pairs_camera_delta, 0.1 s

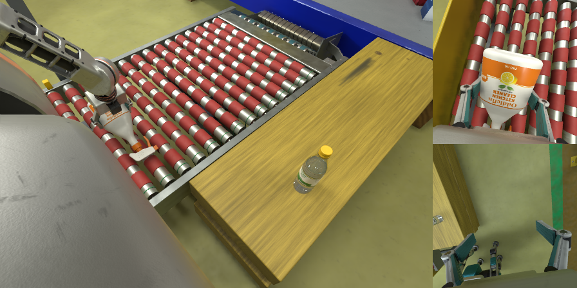R 636 241 210, 0 58 82, 67 61 -43, 144. L -371 -99 852, -25 30 92, 74 -55 38, 101. Camera 724, 0 -58 -82

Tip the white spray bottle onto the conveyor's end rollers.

R: position x=+0 y=+0 z=+0 grip=+1 | L: position x=-36 y=-2 z=+31 rotation rx=+1.5 ry=-1.2 rz=+0.9 grip=-11
